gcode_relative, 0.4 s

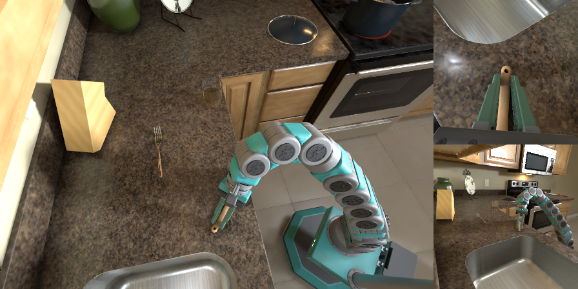R 537 348 930, 0 62 -79, 100 6 5, 17. Camera 472 427 1575, 29 -39 -87, -82 -57 -2

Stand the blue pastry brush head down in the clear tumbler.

G91 G1 X5.4 Y-6.7 Z35.6 A2.8 B-4.3 C-0.1 S0.4
